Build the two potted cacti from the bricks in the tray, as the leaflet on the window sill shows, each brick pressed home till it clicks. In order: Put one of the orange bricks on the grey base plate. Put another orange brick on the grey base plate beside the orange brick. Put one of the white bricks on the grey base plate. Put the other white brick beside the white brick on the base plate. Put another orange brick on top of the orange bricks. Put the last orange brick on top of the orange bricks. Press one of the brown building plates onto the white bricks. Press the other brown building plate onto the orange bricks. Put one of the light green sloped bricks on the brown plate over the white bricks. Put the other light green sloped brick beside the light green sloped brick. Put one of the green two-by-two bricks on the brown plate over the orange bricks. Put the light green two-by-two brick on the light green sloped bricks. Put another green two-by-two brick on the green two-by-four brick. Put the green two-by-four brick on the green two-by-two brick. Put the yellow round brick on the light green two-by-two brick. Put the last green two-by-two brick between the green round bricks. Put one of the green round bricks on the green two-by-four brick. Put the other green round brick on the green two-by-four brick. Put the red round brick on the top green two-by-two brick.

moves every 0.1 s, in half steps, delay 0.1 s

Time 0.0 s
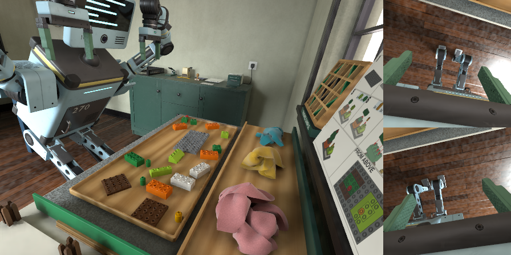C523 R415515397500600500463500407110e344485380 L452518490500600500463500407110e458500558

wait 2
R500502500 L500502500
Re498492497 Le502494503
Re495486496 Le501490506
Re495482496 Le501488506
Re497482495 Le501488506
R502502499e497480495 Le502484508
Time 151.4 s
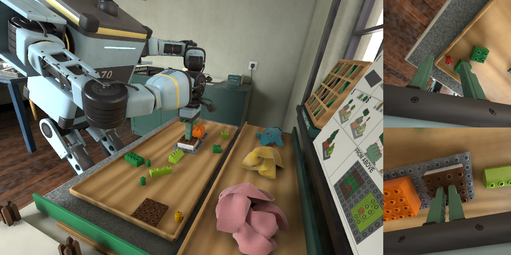C523 R503584420499600500468500405007e451536363 L506574499500600500508500400044e494505574

R500486500
hold
hold
hold
R496494493500498500500e499506491 Le501510502
R493488481500492500540
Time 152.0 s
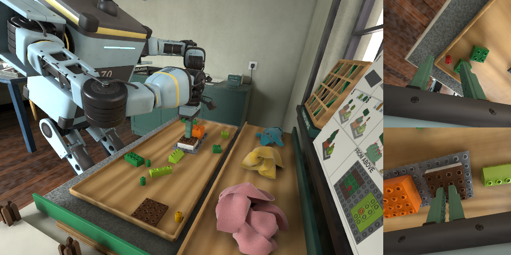C523 R502582420500600500468500405007e451535363 L505574499500600500508500400044e494505574

R489490458500482500540
R487494438500472500540
R482502427500466500540
R482502427500464500531
R482502430500466500500
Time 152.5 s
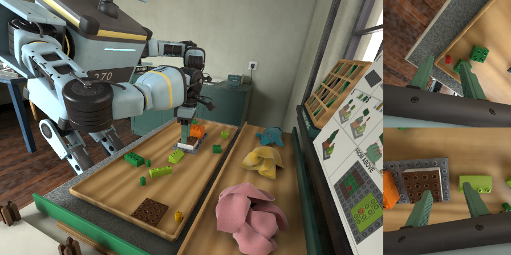C523 R499580407500600500488500401058e445535353 L505574499500600500508500400044e494506575

R482502430500466500500
R483500431500466500500
R484498433500466500500e462480460
R485498432500466500500
R484500430498468501500
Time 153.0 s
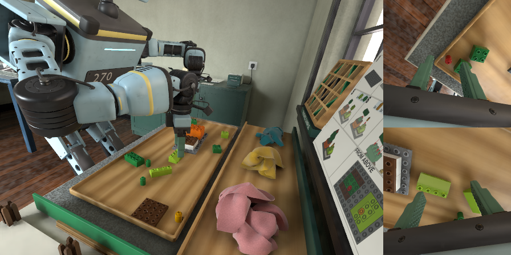C523 R495580388500600501521500402075e434531340 L505574499500600500508500400044e494506575

R483502431498466501500
R483502429500466500500
R483500429500466500500
R483500431500466500500
R483500431500466500500
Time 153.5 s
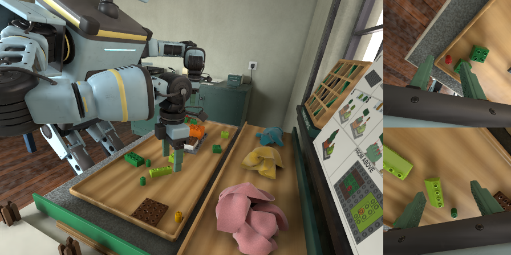C523 R491580370500600500548500412075e422528331 L505574499500600500508500400044e494506575

R483502431500466500500
R484500433500466500500
R484500433500466500500e468482484
R484500433498466501500
R482500434498466501500
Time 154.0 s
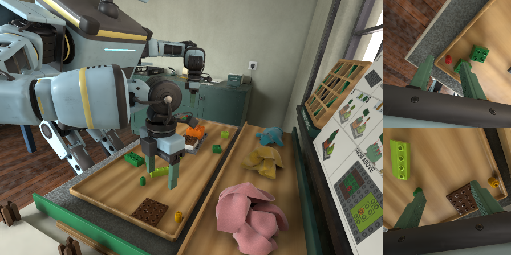C523 R486580349500600501576500435075e412524326 L505574499500600500508500400044e494506575

R484508442499466498500
R488514452499468498500
R491520473500478500500
R496522493500488500500
R498520501500494500500
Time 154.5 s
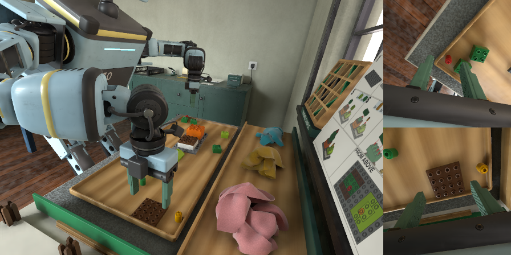C523 R482582335500600500591500459075e406523324 L505574499500600500508500400044e494506575

R500514500
R500508500
hold
hold
hold
R501504502
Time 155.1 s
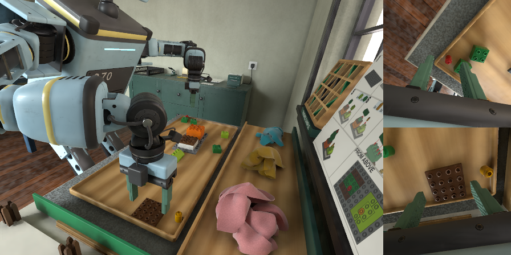C523 R482586335500600500593500462075e405524324 L505574499500600500508500400044e494506575

R502508503
R501512502
R500512500498500501500
R500510500
R500510500
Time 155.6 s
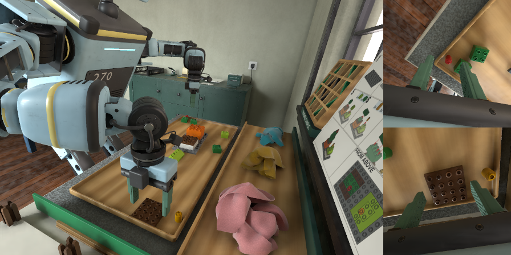C523 R482588336500600500592500462075e406525324 L505574499500600500508500400044e494506575

R500512500
R500512500
R501512502
R499512503
R499512503
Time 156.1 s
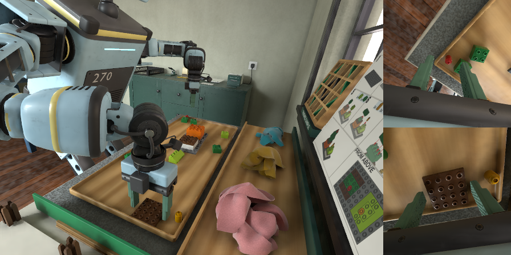C523 R482592336500600499593500462075e406527325 L505574499500600500508500400044e494506575

R500508500
hold
hold
R500500500500500500460
R500500500500500500460
R500500500500500500460
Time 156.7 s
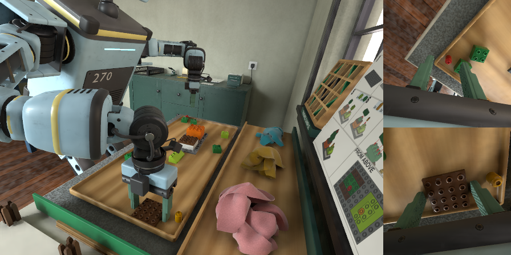C523 R482593336500600500593500462075e406527325 L505574499500600500508500400044e494506575

R500500500500500500460
R500500500500500500490
R500500500500500500490
R500500500500500500490
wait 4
R500494500
R500484500
R501476502
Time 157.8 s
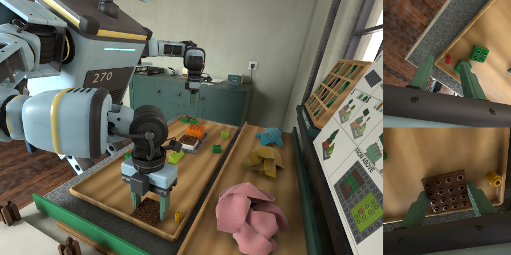C523 R482593336500600500593500462063e406527325 L505574499500600500508500400044e494506575

R500472504
R500470504
R502470503
R502470503500498500500e502484496
R500470504
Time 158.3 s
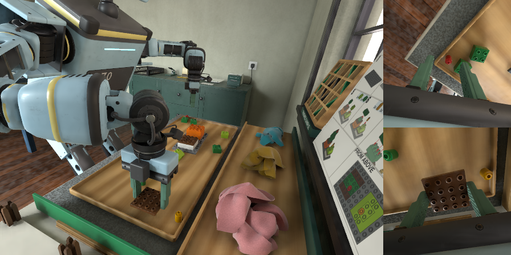C523 R482585337500600499592500462063e406525324 L505574499500600500508500400044e494506575

R501470506
R504472511
R508476530500498500500
R512482548
R520490560
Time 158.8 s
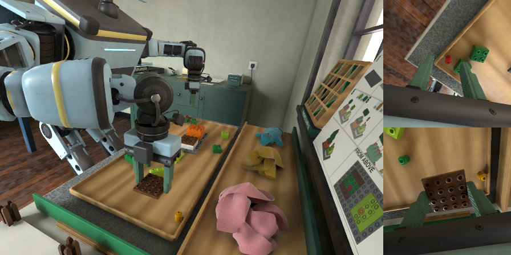C523 R483577342500600499593500463063e408522324 L505574499500600500508500400044e494506575

R523496566
R525502569503498501500
R523502570e541504518
R518500570500498500500
R519496572
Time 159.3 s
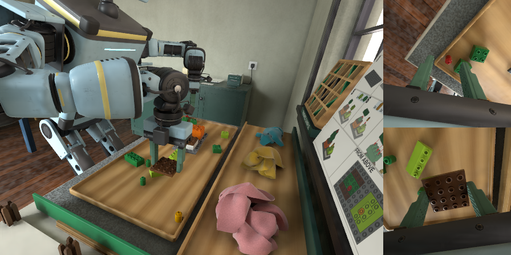C523 R489576361500600500593501464063e418524328 L505574499500600500508500400044e494506575

R518500573
R518500570
R518498570502498499500
R521494571
R522494573500498500500e551498535
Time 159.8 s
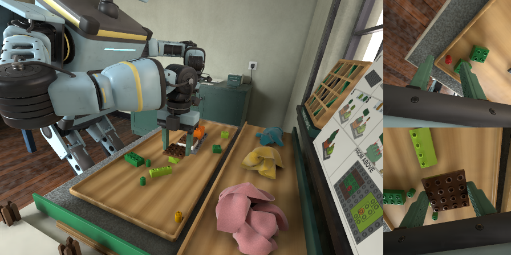C523 R494575380500600500594500466063e430526335 L505574499500600500508500400044e494506575

R523498575
R523498577
R523498577
R522498576
R519500575500498500500
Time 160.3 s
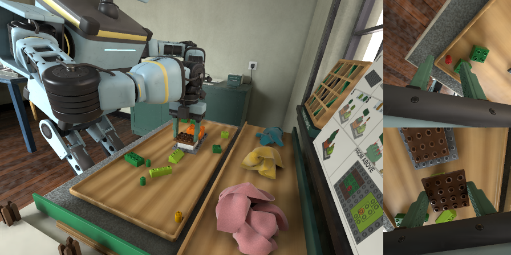C523 R500575402500600500594500466063e443527347 L505574499500600500508500400044e494506575

R519502575
R521504574
R521504574502498499500e535496556
R518502573
R518498570
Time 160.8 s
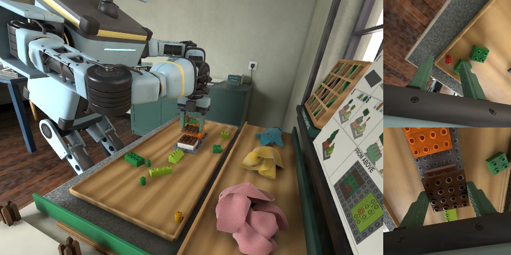C523 R506575422500600500595500468063e455527362 L505574499500600500508500400044e494506575

R518500570
R518502570499498498500
R518508566
R513514546
R506520522
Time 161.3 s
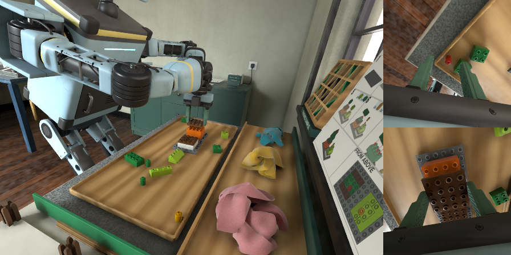C523 R510576441500600500595500469063e462527379 L505574499500600500508500400044e494506575

R501518506
R499512503
hold
hold
hold
R499500498
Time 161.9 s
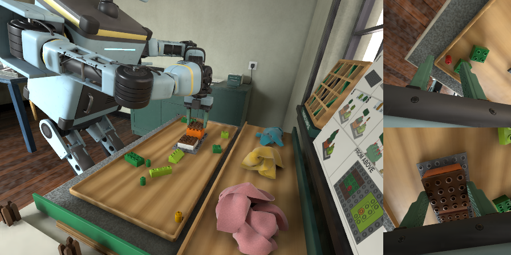C523 R511580443500600500595500469063e462529382 L505574499500600500508500400044e494506575

R497502499
R497502499
R497502499
hold
R500502500
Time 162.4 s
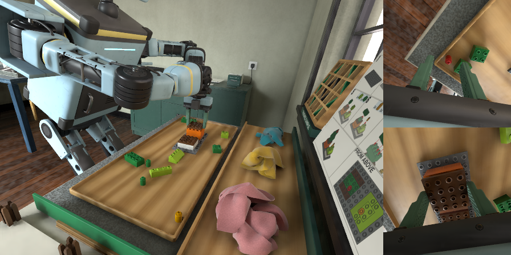C523 R510580442500600500595500469063e462529382 L505574499500600500508500400044e494506575

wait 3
R500502500
R498502501
R498502501
R498502501
hold
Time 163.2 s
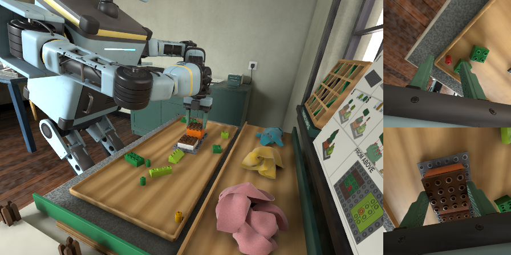C523 R510581443500600500595500469063e462530382 L505574499500600500508500400044e494506575

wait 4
R502500499
hold
hold
hold
R500504500
R500508500
R500512500
hold
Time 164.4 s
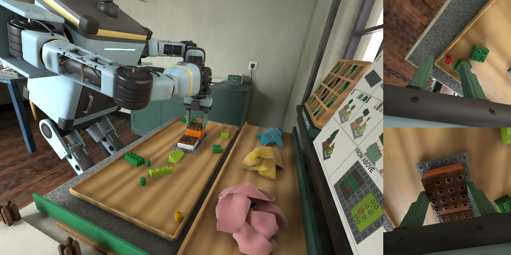C523 R510581443500600500595500468063e462530382 L505574499500600500508500400044e494506575

R500512500
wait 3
R500500500
hold
hold
R498500501500500500514
R498500501500500500509
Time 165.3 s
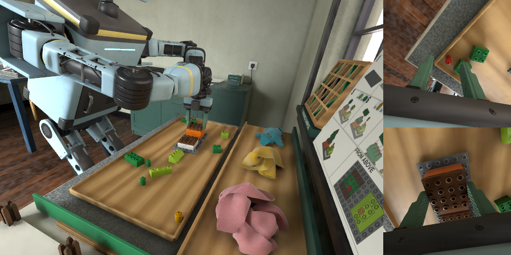C523 R510581443500600500595500469063e462530382 L505574499500600500508500400044e494506575

hold
hold
hold
R500492500
R500484500
R501482497
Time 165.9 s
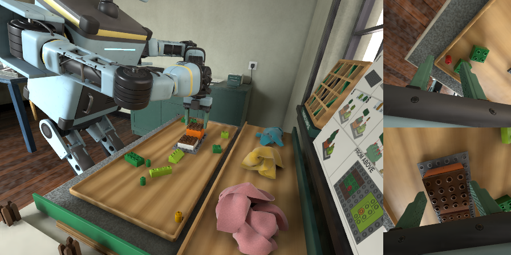C523 R510580443500600500595500469072e462530382 L505574499500600500508500400044e494506575

R501486497
R499492498
hold
hold
R500500500500500500460
R500500500500500500460
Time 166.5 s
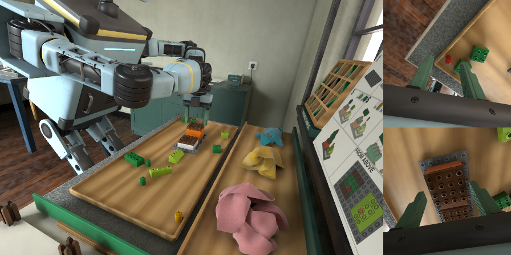C523 R510577442500600500595500469072e462528381 L505574499500600500508500400044e494506575

R500500500500500500460
R500500500500500500460
R500500500500500500469
hold
hold
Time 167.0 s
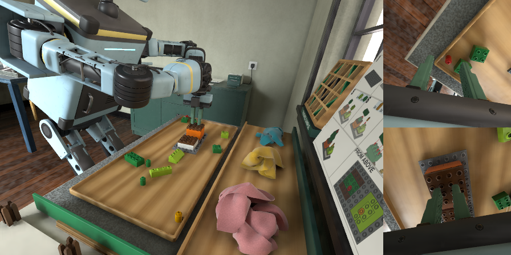C523 R510577442500600500595500469011e462528381 L505574499500600500508500400044e494506575

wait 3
R502502499
R502504499
R500506500
hold
hold
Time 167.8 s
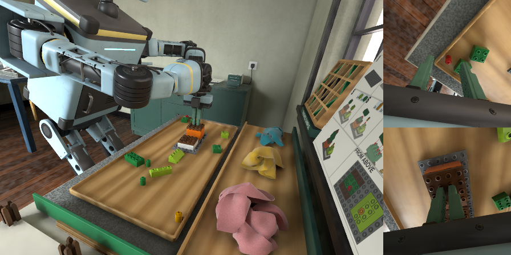C523 R510578442500600500595500469007e462529381 L505574499500600500508500400044e494506575

hold
R500504500
R500510500
R499514498
R499520498
R499526498
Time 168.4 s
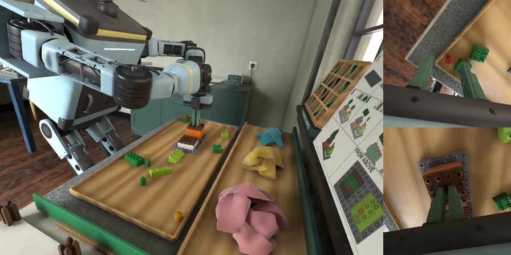C523 R510578442501600500595499469007e462529381 L505574499500600500508500400044e494506575

R499530498
R499534498
R499536498
R499538498
hold
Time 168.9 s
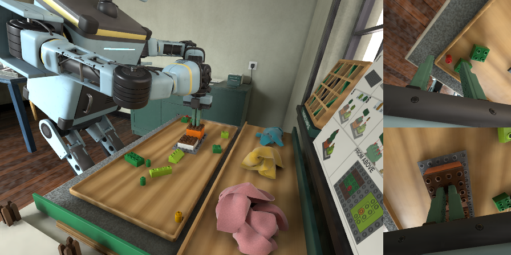C523 R510579442501600500595499469007e462529382 L505574499500600500508500400044e494506575

R499534498
R499536498
hold
hold
R499538498
R499540498
R499542498
R499544498
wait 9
L504502500
hold
hold
R502504499
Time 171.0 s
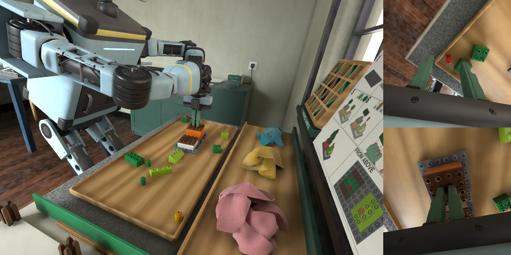C523 R510579442501600500595499469007e462530382 L505574499500600500508500400044e494506575

hold
R500494500
R496484500
R500484500
hold
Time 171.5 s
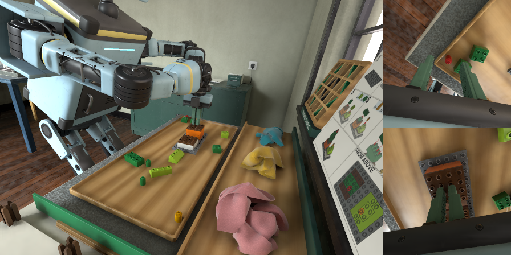C523 R510577442500600500595500469007e462529382 L505574499500600500508500400044e494506575

hold
hold
R493498483500496500500
R486498464501490502540
R473500439501484502540
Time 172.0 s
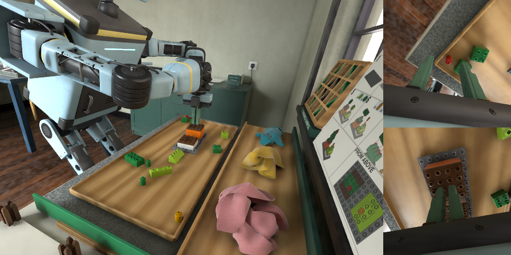C523 R509576440500600500596500471007e462528380 L505574500500600500508500400044e494506575

R463502422500480500540
R461502414500476500540
R461502414500476500536e458494421
R462504416498476501500
R462506416499476503500
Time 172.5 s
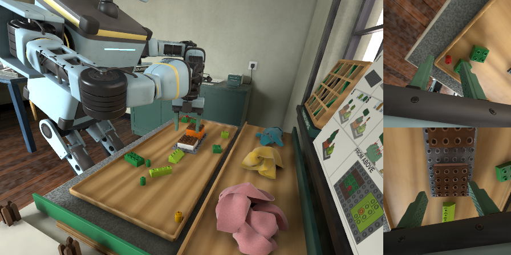C523 R499577418501600500600499491075e452529360 L505574499500600500508500400044e494506575

R463504417501476502500
R463502417500476500500
R461502414498476501500
R459502411499476503500
R462504409501476502500
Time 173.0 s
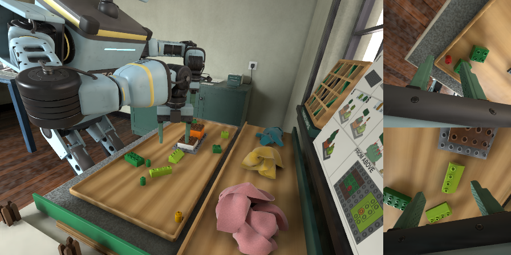C523 R489577394500600500599500515076e437528341 L505574499500600500508500400044e494506575

R468506410500476500500e432482452
R473512427498476501500
R479520449498478501500
R489528474500482500500
R499526491500488500500
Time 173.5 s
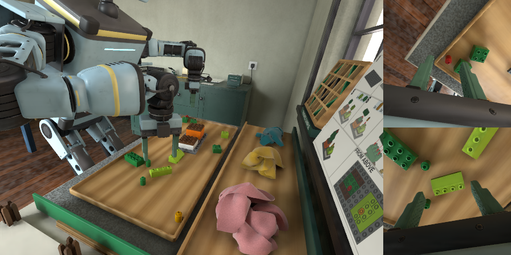C523 R481581375499600500593501536076e420525330 L505574499500600500508500400044e494506575

R502522499
R501516502500498500500
R500510500
hold
R500500500
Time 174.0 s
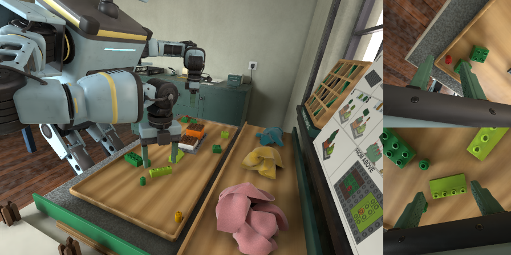C523 R482585374499600500592501540076e419527330 L505574499500600500508500400044e494506575

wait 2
R503506498
R505510497
R503512498
R502512499
R499512498
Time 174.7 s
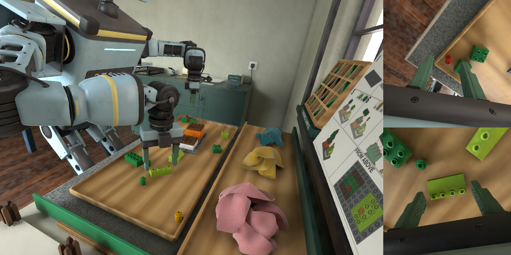C523 R482587374499600500592501540076e419528330 L505574499500600500508500400044e494506575

R497512499
R498512501
R500512500
R500512500
R500510500
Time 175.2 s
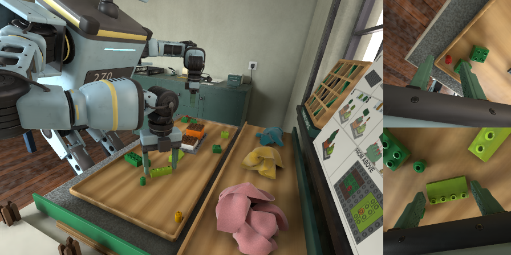C523 R482590374499600500592501540076e419529330 L505574499500600500508500400044e494506575

R500506500
R500504500
hold
R500500500
R500500500500500500460
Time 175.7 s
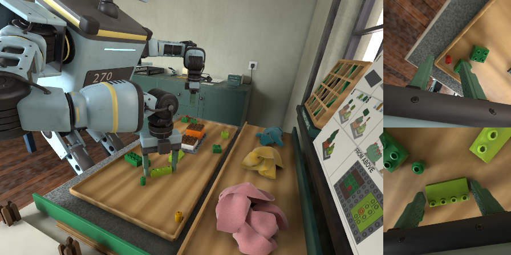C523 R482592374499600500592501540076e419530330 L505574499500600500508500400044e494506575

R500500500500500500460
R500500500500500500460
R500500500502500499490
R500500500502500499490
R500500500500500500490
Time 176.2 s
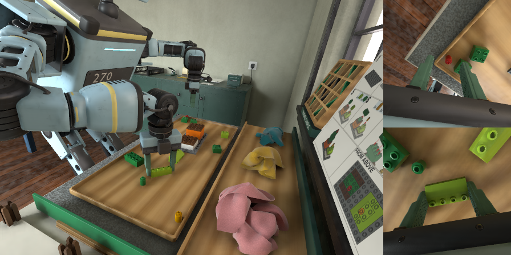C523 R482592374500600500592500540063e419530330 L505574499500600500508500400044e494506575

R500500500
hold
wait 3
R500492500
R500482500
R502474499
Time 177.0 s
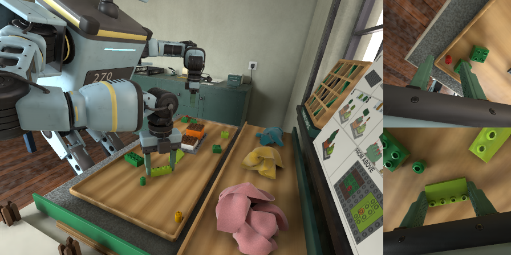C523 R482591374500600500592500540063e419530330 L505574499500600500508500400044e494506575

R501472497500502500500
R501468497500508500500
R502466499500514500500
R502466503500520500500
R503470512500522500500
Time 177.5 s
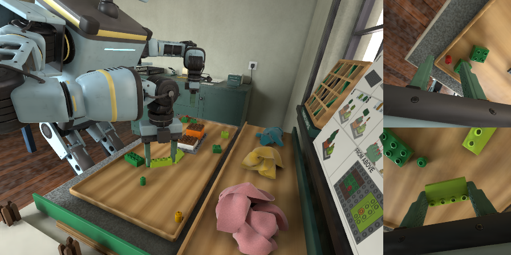C523 R482582373500600500595500533063e419527329 L505574499500600500508500400044e494506575

R511476531498522501500
R521484548498524501500e543496521
R528494560500524500500
R534500568500524500500
R532502574500524500500
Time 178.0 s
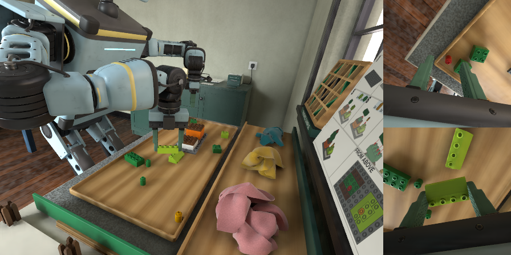C523 R487577385500600500599500511063e427526334 L505574499500600500508500400044e494506575

R533498576500522500500
R533498576502522499500
R533498576502524499500
R534502573500524500500e551502556
R535504570499524498500
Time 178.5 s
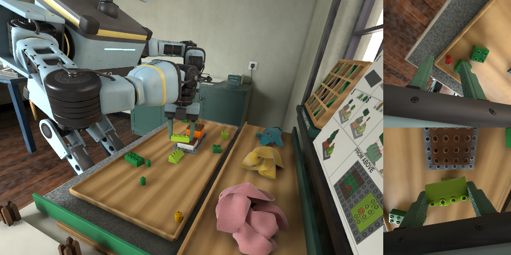C523 R496577406499600500599501488063e443529348 L505574499500600500508500400044e494506575

R532500569499524498500
R529500564500522500500
R520508546500516500500
R511518526502508499500
R503520510
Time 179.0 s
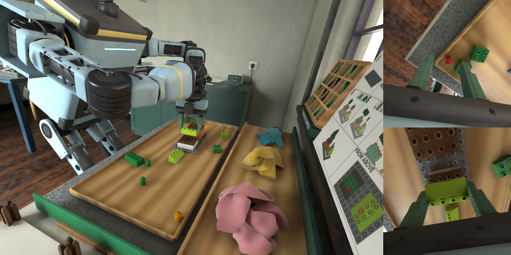C523 R504579422499600499595500469063e454530363 L505574500500600500508500400044e494506575

R499514503
R500508500
hold
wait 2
R498502501
hold
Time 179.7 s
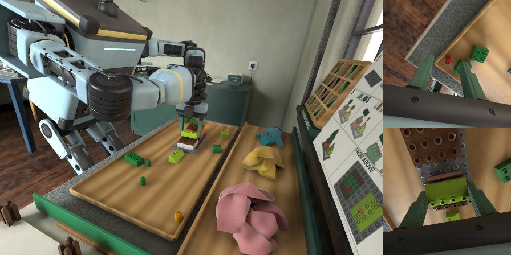C523 R504582423500600500595500469063e454532364 L505574499500600500508500400044e494506575

R498502501
R498502501
hold
R500502500
R500502500
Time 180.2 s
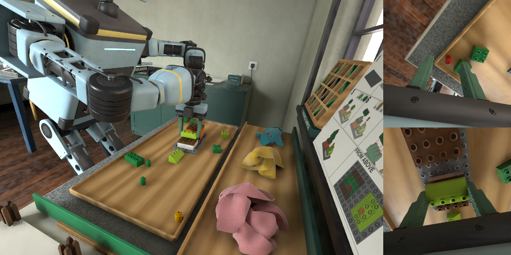C523 R503582423500600500595500469063e454532364 L505574499500600500508500400044e494506575

R500504500
hold
hold
hold
R500502500
R500508500
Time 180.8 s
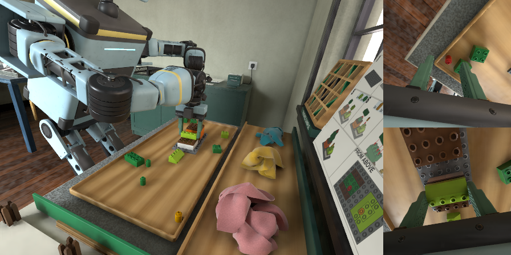C523 R503583423500600500595500469063e454533364 L505574499500600500508500400044e494506575

R500514500
R500516500
R500520500498500501500
R500522500
R500520500
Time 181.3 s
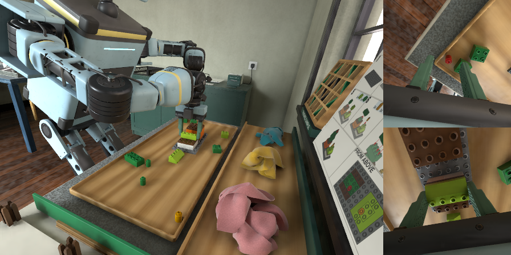C523 R503584423500600500595500469063e454533364 L505574499500600500508500400044e494506575

R500520500
R500522500
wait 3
R500502500
R498502501
hold
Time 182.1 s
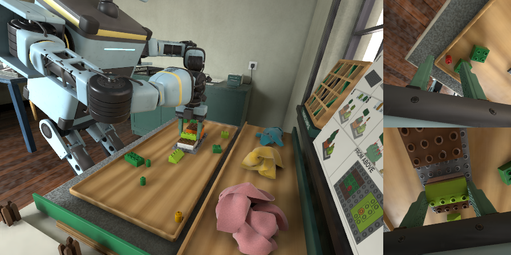C523 R503584423500600500595500469063e454533364 L505574499500600500508500400044e494506575

R498504501500500500514
R498504501500500500511
hold
hold
hold
